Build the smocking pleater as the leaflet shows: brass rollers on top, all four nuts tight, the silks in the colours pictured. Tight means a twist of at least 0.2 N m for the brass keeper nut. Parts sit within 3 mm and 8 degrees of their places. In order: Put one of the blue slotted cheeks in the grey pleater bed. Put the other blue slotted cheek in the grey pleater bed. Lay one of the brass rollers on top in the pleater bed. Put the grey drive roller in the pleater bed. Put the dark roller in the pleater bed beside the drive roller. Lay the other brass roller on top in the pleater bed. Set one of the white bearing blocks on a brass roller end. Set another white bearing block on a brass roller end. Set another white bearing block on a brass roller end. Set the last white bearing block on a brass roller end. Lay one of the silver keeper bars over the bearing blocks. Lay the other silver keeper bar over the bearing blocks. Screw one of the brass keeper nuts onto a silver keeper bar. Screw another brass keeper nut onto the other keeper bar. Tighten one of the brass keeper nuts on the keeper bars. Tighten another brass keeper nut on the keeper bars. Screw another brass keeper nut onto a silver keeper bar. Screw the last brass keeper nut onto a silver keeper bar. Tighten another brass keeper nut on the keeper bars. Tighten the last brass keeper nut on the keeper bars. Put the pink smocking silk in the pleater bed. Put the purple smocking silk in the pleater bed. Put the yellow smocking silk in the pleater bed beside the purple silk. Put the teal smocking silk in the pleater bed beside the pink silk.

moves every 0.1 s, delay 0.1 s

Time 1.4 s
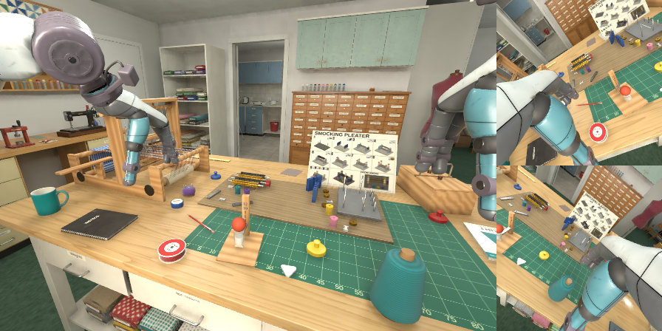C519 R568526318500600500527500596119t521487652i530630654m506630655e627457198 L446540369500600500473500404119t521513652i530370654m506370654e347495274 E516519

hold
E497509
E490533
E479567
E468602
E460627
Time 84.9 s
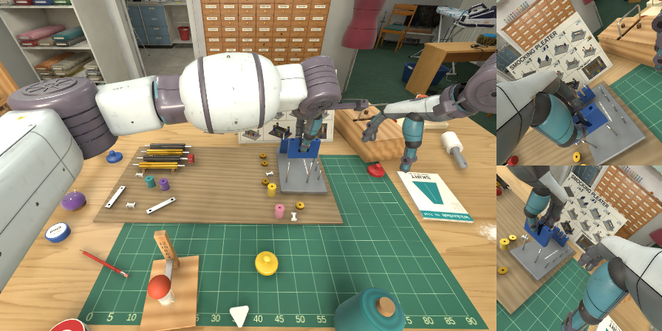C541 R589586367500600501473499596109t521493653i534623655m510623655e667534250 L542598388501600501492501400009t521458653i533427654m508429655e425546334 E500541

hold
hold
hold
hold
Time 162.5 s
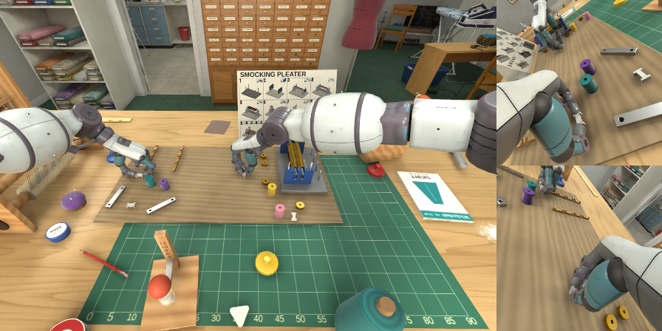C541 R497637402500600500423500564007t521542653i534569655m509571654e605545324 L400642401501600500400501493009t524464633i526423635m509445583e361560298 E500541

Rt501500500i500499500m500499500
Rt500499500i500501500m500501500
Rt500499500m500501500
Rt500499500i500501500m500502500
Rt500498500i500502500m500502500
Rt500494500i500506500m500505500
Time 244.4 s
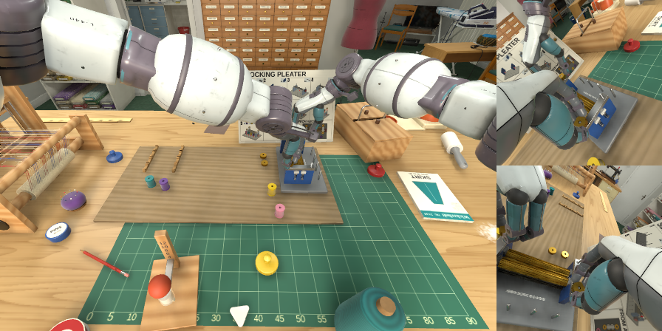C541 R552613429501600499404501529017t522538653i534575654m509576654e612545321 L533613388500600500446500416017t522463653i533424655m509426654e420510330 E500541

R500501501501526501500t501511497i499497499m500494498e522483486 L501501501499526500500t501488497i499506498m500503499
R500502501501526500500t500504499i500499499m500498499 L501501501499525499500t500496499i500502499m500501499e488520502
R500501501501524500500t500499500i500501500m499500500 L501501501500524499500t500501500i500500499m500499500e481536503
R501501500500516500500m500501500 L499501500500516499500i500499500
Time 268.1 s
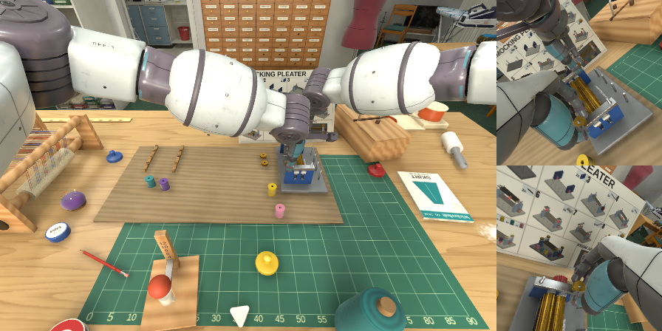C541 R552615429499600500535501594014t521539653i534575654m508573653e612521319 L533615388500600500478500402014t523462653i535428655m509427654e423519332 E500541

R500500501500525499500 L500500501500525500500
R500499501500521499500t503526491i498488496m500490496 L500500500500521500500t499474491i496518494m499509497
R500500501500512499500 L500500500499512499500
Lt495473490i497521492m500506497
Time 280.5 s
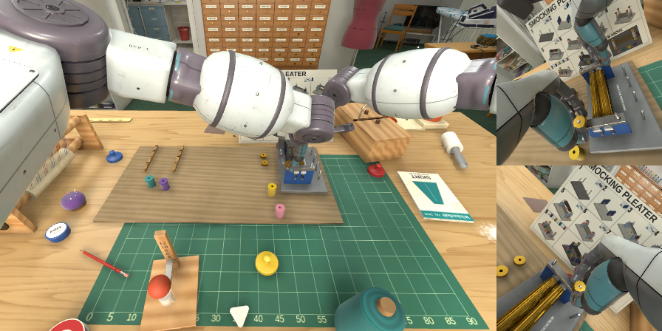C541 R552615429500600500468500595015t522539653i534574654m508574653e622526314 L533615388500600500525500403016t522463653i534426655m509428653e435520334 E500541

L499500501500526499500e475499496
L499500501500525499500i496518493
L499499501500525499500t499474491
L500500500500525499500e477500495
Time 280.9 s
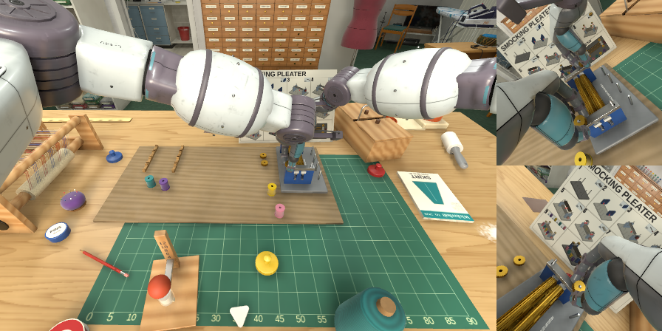C541 R552615429500600500468500595015t522539653i534574654m509574653e622526314 L533615387500600500490500401013t526462653i535426655m508430653e425519333 E500541

L500500500500526499500t495475491m500506497
L500499500500526500500
L500500500499523500500t491475491i496520493
L501500500499515499500
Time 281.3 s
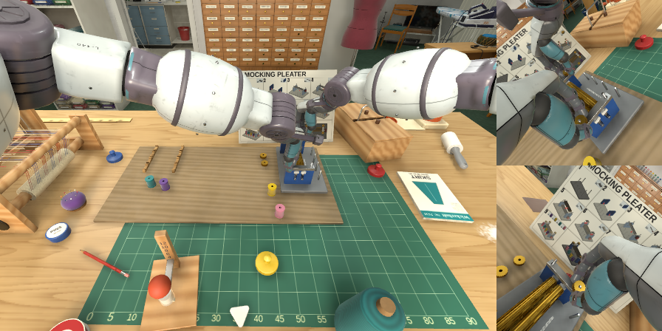C541 R552615429500600500468500595015t522539653i534574654m509574653e622526314 L533616388500600501457500410012t530461653i534425655m508433652e418519331 E500541

R499500501500502500500 L501500499t495483495i497515495m501502499
R499500501500510500500 Lt497494499i500504499m501500500
R499500501500519500500 Lt499500500i501500500m500499500
R499500501500524500500e488487506 Lt498500500i501500500m500498500
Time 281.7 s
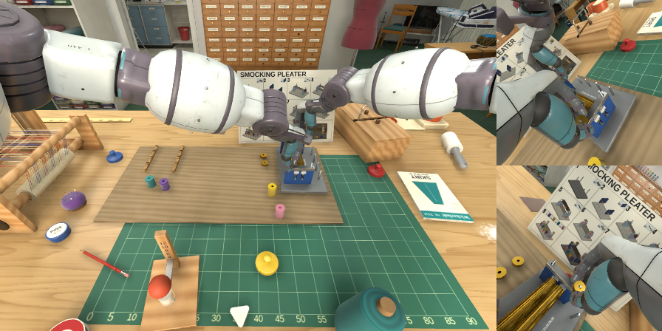C541 R552615429500600500473500596015t521539653i534573654m509574653e621525314 L532615388501600500446501416012t533462653i534424656m508433652e415520331 E500541

R499500501500525500500 Lt498501499i500500499
R499500501500525499500 Li500500499m500498500
R499500501500525499500 Lt498503499i499497499m500495500
R499500501500525499500e482495510 Lt495507500i499492499m500486501
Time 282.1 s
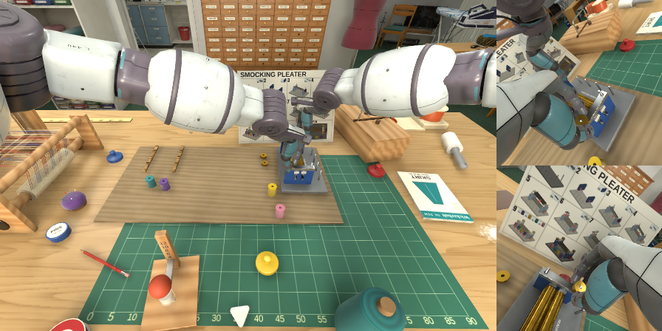C541 R552616429499600500507500600014t519539653i534573654m509574654e617522316 L532615388501600500445500416016t532464653i535422656m508432652e415520331 E500541

R500500501500525500500 Lt492510501i499490499m501482502e503495500
R500500501500525499500t507529490i497489496 Lt493506501i499493499m501482502
R500499501500525499500e477497512 Lt495501501i500499500m501494502
R500500501500525499500 Lt497497500m501500501
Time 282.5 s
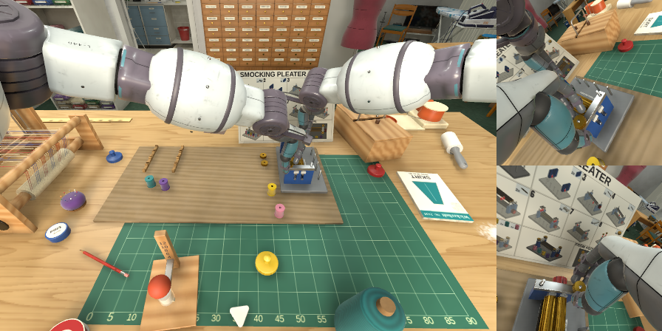C541 R552615430499600500540500592014t519539653i534573654m509574654e610520320 L533615388501600500445500417038t525472653i533413654m508414653e416518331 E500541

R500500501500523499500 Li500502500
R500500501500515499500 Lm500502500
Li500501500
hold
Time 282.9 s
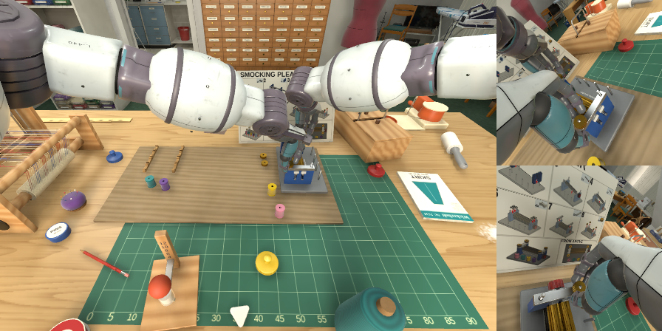C541 R552615430500600500565500576014t520539653i534573654m509574654e603521324 L533615388501600500445500416035t522470653i533414654m509414654e416518331 E500541

hold
Rt506527491
R501500501t503513496i499494498m500495498
R501499501500499500500t500499500i500501500m500499500 L501500501500499500500
R501498501500493500500m500501500e506495496 L501498501500493500500
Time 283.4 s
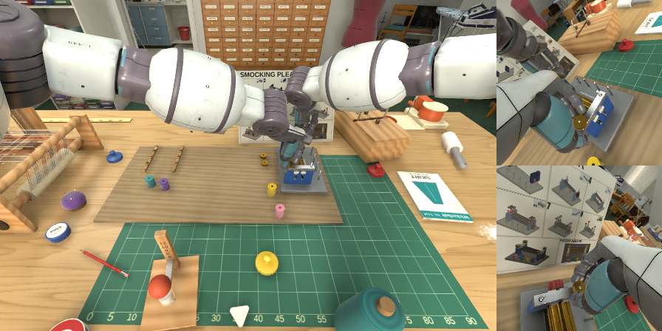C541 R552615430500600500566500575015t520539653i534573654m509574654e602521324 L533615388501600500445500416034t522470653i534415655m509415654e416518331 E500541

R501496501500485500500 L501496500500485500500
R501496500500474500500t500501500i500501500m500501500 L501497499500474501500
R501497500500467501500t500501500i500502500m500502500e528500485 L501499499500467501500e525499506
R501499500500463501500t500497499i500506500m500505499 L501500500500463501500
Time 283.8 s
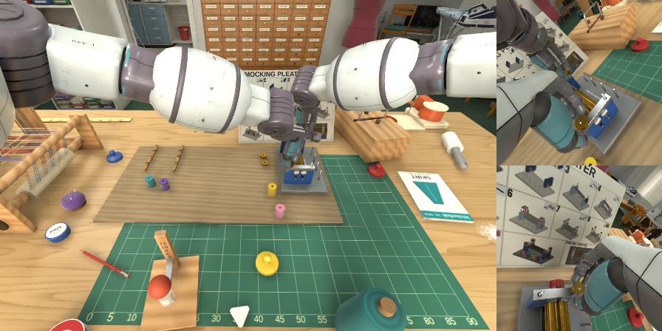C541 R552614430501600500550500587020t520535653i534575654m509577654e607519321 L533614388501600499463500407034t522470653i534415655m509415654e419518331 E500541

R501500500500462501500t501494499i500509500m500510500 L501499501501462501500e534499506
R501501500500463501500t502494499m500507500 L501501500500463501500
R500500501500465501500t501497500m500504501 L501501500500465501500e537501505
R501503501500472502500t501500501 L500503500500472501500
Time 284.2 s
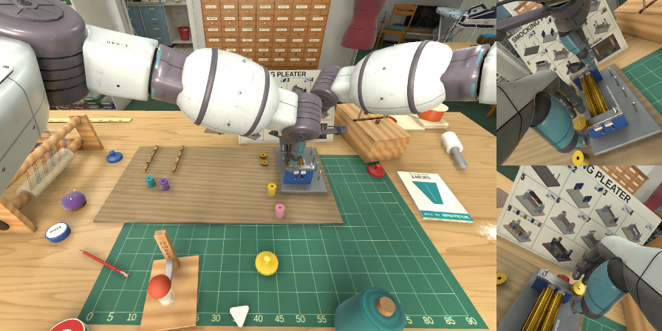C541 R552614430501600500507500600031t520531653i534582654m509584654e617521316 L533614388501600500507500400034t522470653i534415654m509415654e430519334 E500541

R501505500500481502500 L500504500500481502500
R500504500500489501500i499501500 L499505500500488502500
R499501500500493501500t500501500e502502499 L500502500500493501500
R499500500500496501500
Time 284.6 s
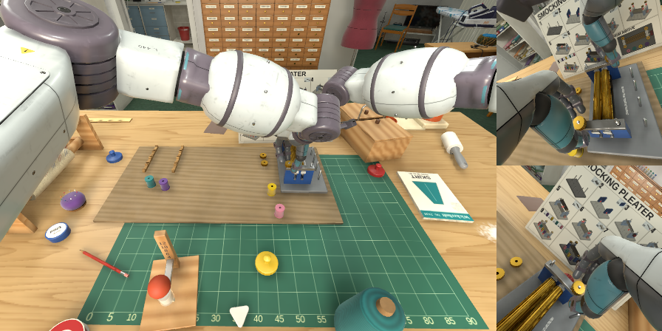C541 R552615430500600500472500596035t521530653i534584654m509586654e621526314 L533615388501600500540499409034t522470653i534415655m509415654e439521335 E500541

L500499499500499500500
hold
R501500500500500500500t500502500m500499500 Li500501500m500501500
Rt500505500i500497500m500496500 Lt500496500i500504500m500505500
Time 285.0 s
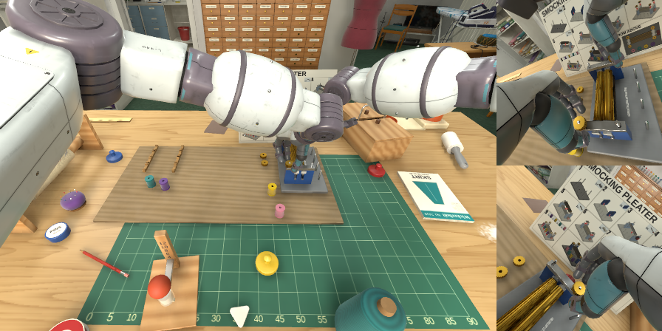C541 R552615430500600500468500595034t521531653i533585654m509586654e621525314 L533615388501600500545500411034t522470653i534415654m509415654e440521335 E500541

Rt500505500i500496500m500495500 Li500505500
Rt500505500m500495500 Lt500496500i500505500m500505500
Rt500499500i500496500m500495500 Lt499496500i500505500m500505500
Rt500499500i500496500m500495500 Lt499496500i500505500m500505500
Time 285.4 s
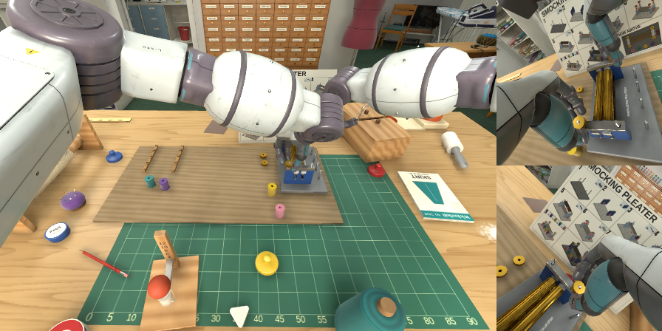C541 R552615430500600500468500595027t521534654i533582654m509581654e621525314 L533615387501600500545500411027t522466653i534419655m509419654e440521335 E500541

Ri500496500m500495500 Lt499501500i500505500m500505500
Ri500496500m500495500 Lt500502500i500505500m500505500
Ri500496500m500495500 Li500505500m500500499
Ri500496501m500500499 Lt501489498i499503499m500503498
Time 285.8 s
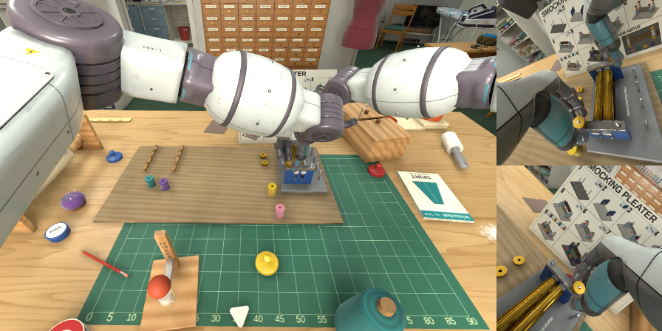C541 R552615430500600500468500595022t521534654i533577654m509575655e621525314 L533615388501600500545500411021t521466653i534425655m509425655e440521335 E500541

Ri500496500m500501499 Lt502477494i498507497m499508496
R500500499t500505499i500499499m500498499 Lt502473492i498509496m499511496
Rt501516496i499494497m500492497 Lt501479494i499509497m499509497
Rt502525492i498489495m499487495 Lm500510496
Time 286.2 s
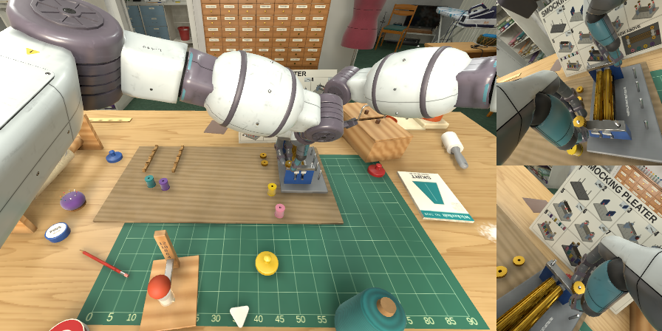C541 R552615430500600500468500595021t521533654i534575655m509575654e621525314 L533615387501600500545500410017t522463653i533426655m509425654e440521335 E500541

Ri498488496
Rt502520494i499490497m499490496 L499500500500507500500
L499500500500517500500t501476492i498510496m499511495e485495498
Ri498490497 L499500501500524500500t502474491i498512496m499512495
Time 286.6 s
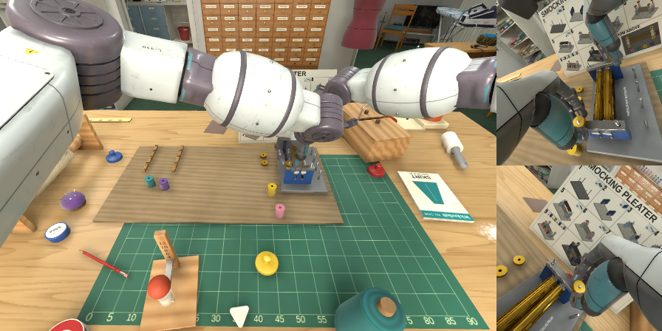C541 R552615430500600500468500595016t521537653i534574654m508572654e621525314 L533615387500600500542500409017t522463653i534426654m509426654e439521335 E500541

Rt502521494i497489496m500491496 L499500501500525500500t501471490i497514495m499513495
L499500501500525500500m500512495e475496496
Rt502522493i498488496 L499500501500525499500m500511495
Rt502525492i498487496m499489496 L499500501500525499500t498472490
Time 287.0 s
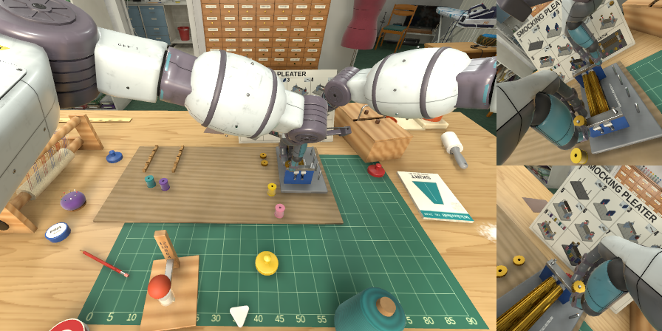C541 R553615430500600500468500595016t521537653i534574654m509572654e621525314 L533615387499600500510500401015t525462653i534426654m508428654e431519334 E500541

Rt503528491i498486495m499488495 L500500501500525499500e477500496
L500499501500526499500
L501499500500526499500t496472490m500507497
Rt503528490 L501499500500526499500e483500496
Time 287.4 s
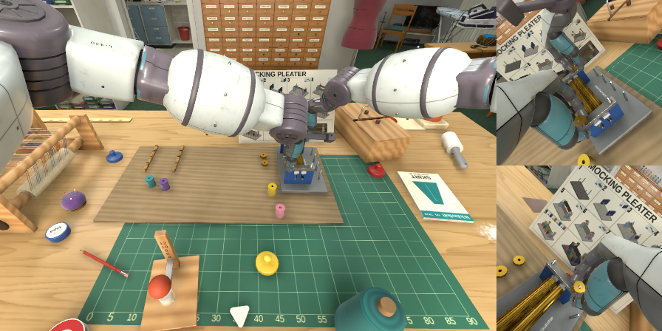C541 R553615430500600500468500595015t521537653i534574654m508571654e621525314 L533615388499600500475500403013t527462653i534425655m508431653e422519332 E500541

L501499500500525499500t492473490i498516494m500505497
L502499500500518499500
Lt492477492i498515495m500503498
R499500500500509500500 Lt495490497i499506498m500501499
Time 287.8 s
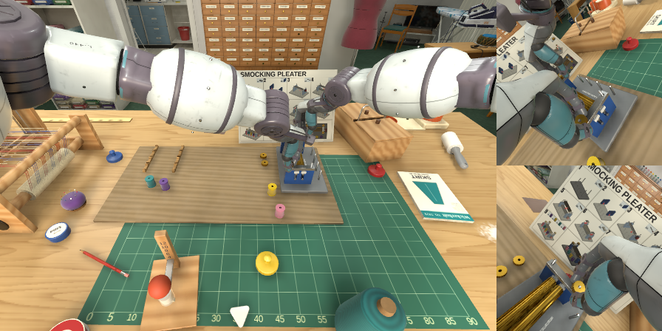C541 R553615430500600500468500595014t521537653i534573654m508571654e621525314 L533615388500600500447500415012t531461653i534424655m508433652e416519331 E500541

R499500500500519500500 Lt499500500i499500500m500499500
R499500500500526500500 Lt499500500i500499500
R499499501500528500500 Lt498500500i500499500m500498501
R499499501500529499500e483491509 Lt498500500i500499500
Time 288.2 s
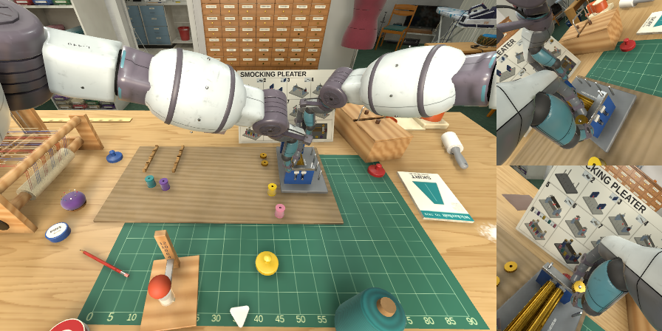C541 R553615430499600500489500599014t519538653i535573654m508571654e619522315 L533615388500600500446501416015t532463653i534423655m508432652e416519331 E500541

R500500501500529499500 Lt498502500i500498500m501496501
R499499501500528499500t506527491m500488494e478493512 L502500499t496506500i500494500m501489501
R499499501500528499500 Lt492509499i500491499m501484501
R499499501500528499500e474494513 Lt492507500i500494500m501482501
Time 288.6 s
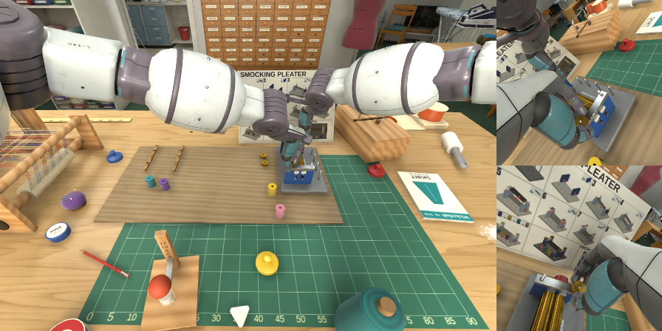C541 R553615430499600500528500596014t519538653i535573654m508571654e613520318 L533615388501600500445501416021t530465653i534420655m508427653e416519331 E500541

R499499501500529499500 Lt494502500i500498500m501491501
R499499501500529499500 Lt497498500m500498501
R499499501500528499500 Lm500503501
R499499501500519499500t507528490i496487495e480501509 Lm500502500
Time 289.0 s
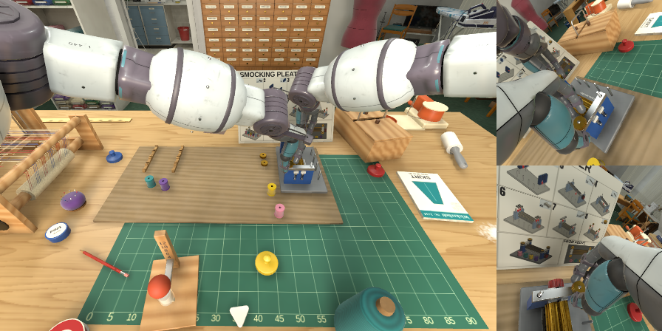C541 R553615430499600500563500578014t519538653i535573654m509571654e603520323 L533615388500600500445500416037t522471653i534414655m509413654e416519331 E500541

R499499501500509499500
hold
hold
Rt504517495i498492497m500492496
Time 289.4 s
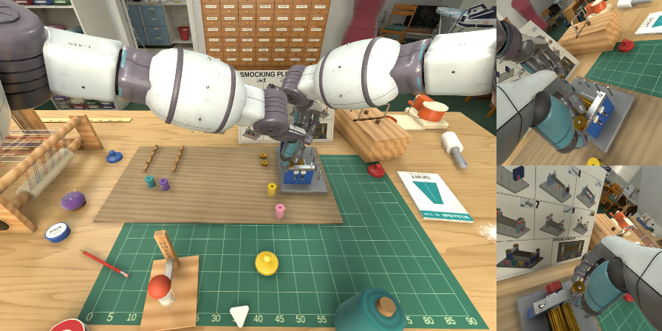C541 R552615429500600500575500566014t521538653i534573654m509571654e598520325 L533615388500600500445500416034t522469653i534414655m509415654e416519331 E500541

R500500501t500503499i500498499m500499499
Rt499499500i501500500m500501500
Ri500501500
Rt500499500m500501500
Ri499501500m500501500
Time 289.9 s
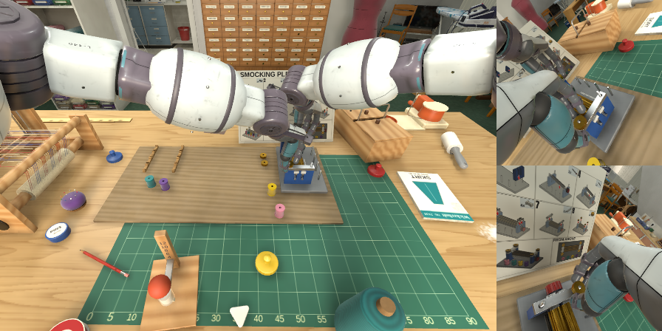C541 R553615430500600500575500566018t520535653i534575654m508573654e598520325 L533615388500600500445500416034t522469653i534414655m509415654e416519331 E500541

Rt500497500i500504500m500504500
Rt501493500i500509500m500512500
Ri500509500m501514500
Rt501497500m501510500
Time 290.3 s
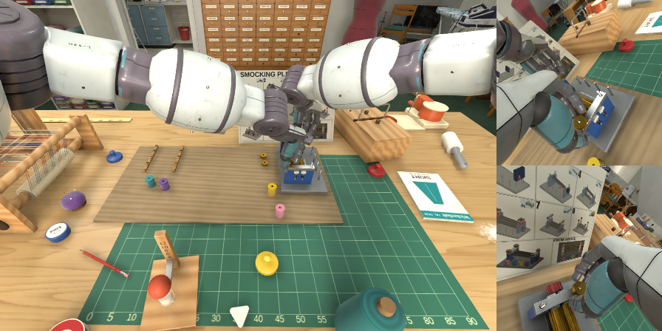C541 R552615430500600500575500566030t520531653i534581654m508581654e598520325 L533615388500600500445500416034t522469653i534414655m509415654e416519331 E500541

Rt501501500m500502500
hold
R500499500500497500500
R500497500500490500500t500501500
R500495500500481500500e518495491
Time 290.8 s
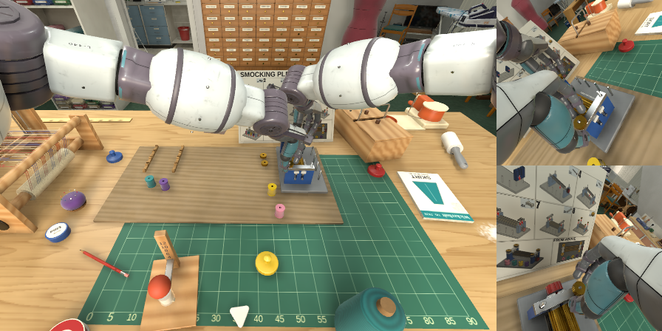C541 R552615430500600500574500567035t521530653i534585654m509586654e599520325 L533615388500600500445500416034t522469653i534414655m509415654e416519331 E500541

R501497500500469501500e528495486
R501499499500461501500
R501500499500457501500e536503481
R500499500500457501500
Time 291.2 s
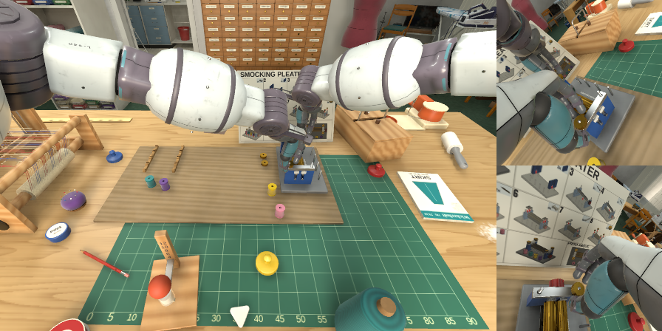C541 R553614430501600500544500590034t521531653i534585654m509586654e608519321 L533615388501600500445500416034t522469653i534414655m509415654e416519331 E500541

R500499501500460501500e524504486
R500501500500464501500e518504489
R500501501501472502500
R500503501501481502500
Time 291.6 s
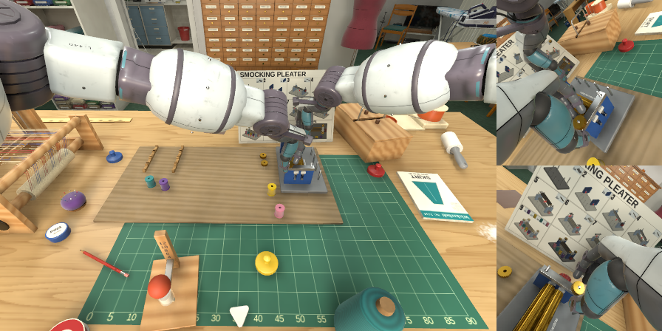C541 R552615429501600499490501599034t521531653i534585654m509586654e617520315 L533616388500600500445500416034t522469653i534414655m509415654e416519331 E500541

R501504500500488501500
R500501500500492501500e503505499
hold
hold
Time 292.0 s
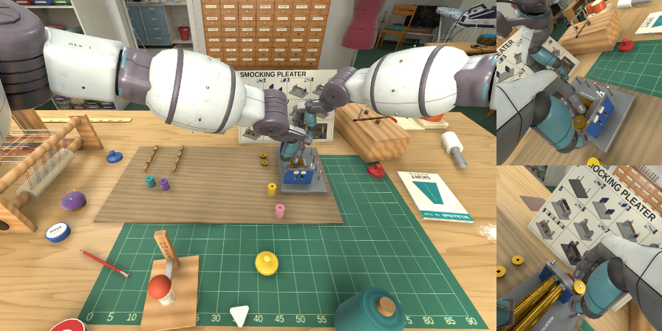C541 R552616430500600500469500595034t521531653i534585654m509586654e620524314 L533615388500600500445500416034t522469653i534414655m509415654e416519331 E500541

hold
Rt500502500i500498500m500499500
Rt500504500i500496500m500496500
Rt500504500
Rt500504500i500496500m500496500
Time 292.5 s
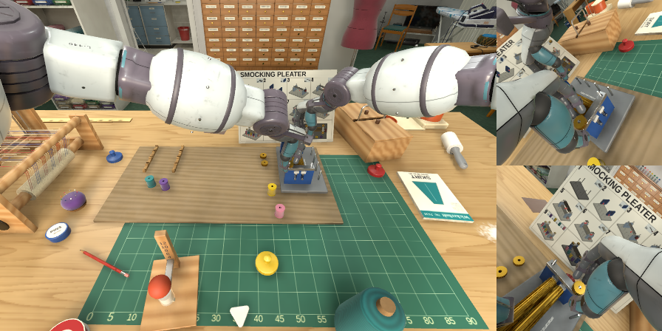C541 R552615430500600500469500595031t521532653i534583654m509584654e620523314 L533615388500600500445500416034t522469653i534414655m509415654e416519331 E500541

Rt500503500i500496500m500496500
Rt500503500i500496500m500496500
Rt500498500i500496500m500496500
Ri500496500m500496500
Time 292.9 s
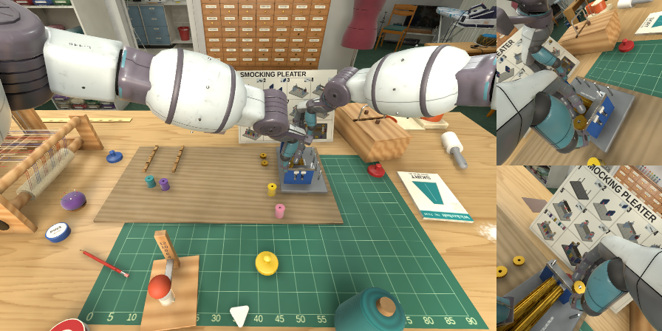C541 R552615430500600500469500595023t521535653i534578654m509579654e620523314 L533615388500600500445500416034t522469653i534414655m509415654e416519331 E500541

Ri500496500m500496500
Ri500501500m500496500
Rm500496500
Rt500503500i500498500m501500500
Rt501513497i499492498m500496498
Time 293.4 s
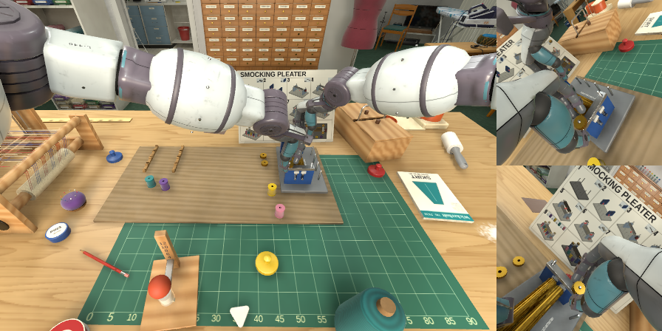C541 R552615430500600500469500595022t521533653i534577655m509574655e620523314 L533615388500600500445500416034t522469653i534414655m509415654e416519331 E500541

Rt502522494i498488497m499491496
R500500500500503500500m499491496
R500500500499512500500i498489497m499491496
R500500499499522500500i498488496m500491496
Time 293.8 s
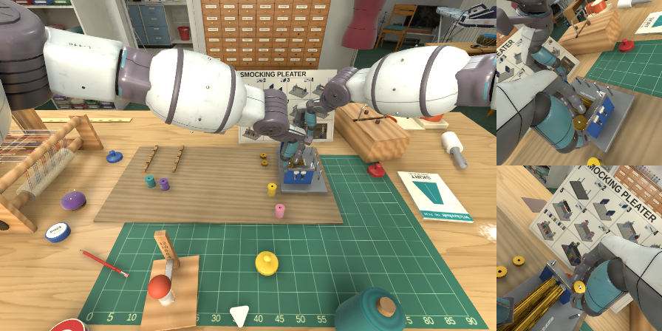C541 R552615430500600500470500595017t521537653i534575655m508573654e620523314 L533615388500600500445500416034t522469653i534414655m509415654e416519331 E500541

R500500500500527500500t502520494e492497505
R500500500501529499500t503523493i498486495m500489495
R500500500500529499500t503526492i498485495m499488495
R500500500500528499500t504527491
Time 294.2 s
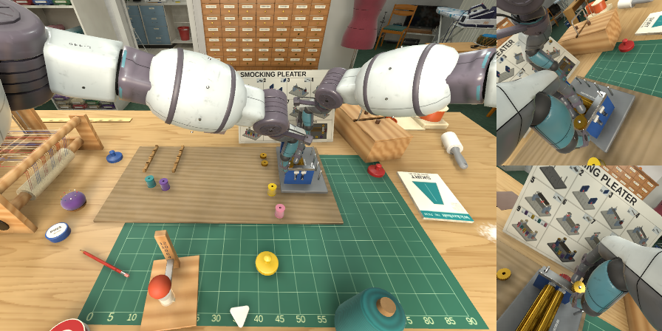C541 R553615430499600500503500600016t521537653i534574655m509573654e617522316 L533615388500600500445500416034t522469653i534414655m509415654e416519331 E500541

R499500500500528499500
R499500500500528499500e477498513
R499500500500528499500
R500500500499528499500e473499514
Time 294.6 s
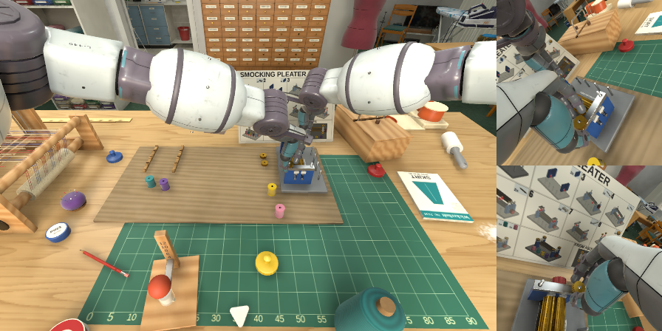C541 R552615430499600500541500591015t521537653i535574655m508572654e610521320 L533615388500600500445500416034t522469653i534414655m509415654e416519331 E500541

R500500500499528499500
R499500500500525499500
R499500500500516499500
hold
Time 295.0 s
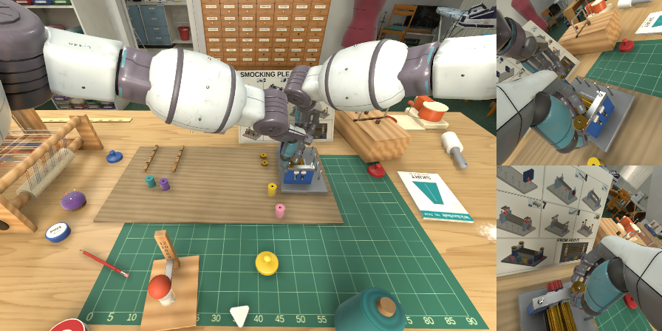C541 R553615429500600500572500570015t521538653i535574655m508572654e601521324 L533615388500600500445500416034t522469653i534414655m509415654e416519331 E500541

hold
Rt503524492i497487495m500490495
Rt501511497i498494498m500495498
Rt500499500i500501500m499500500
Rm500501500
Rm500501500
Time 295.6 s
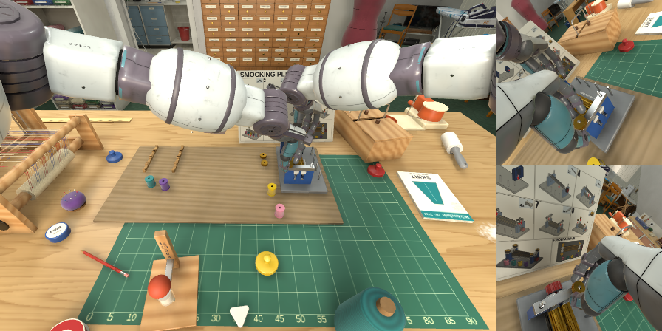C541 R553615429500600500575500566018t522536653i535575655m508573654e599522325 L533615388500600500445500416034t522469653i534414655m509415654e416519331 E500541

Rt500500499i500501500m500501500
Rt500499500m500502500
Rt500495500i500506500m500507500
Rt500491500i499511499m501512499
Rt500494500i499508499m501509500
Rt500499501i499504500
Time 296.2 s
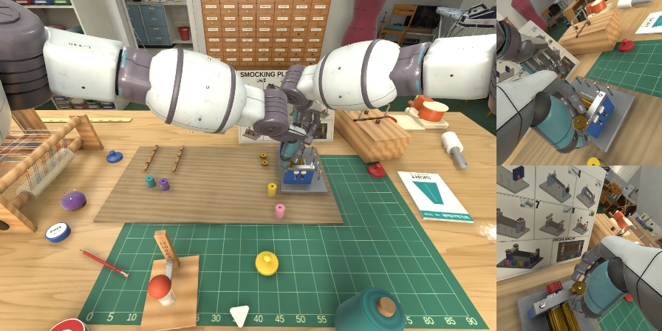C541 R552615429500600500575500566026t521533653i535579655m508579654e599522325 L533615388500600500445500416034t522469653i534414655m509415654e416519331 E500541

hold
Rt500503500
R500499500500495500500e504495497
R500496500500487500500e511493494
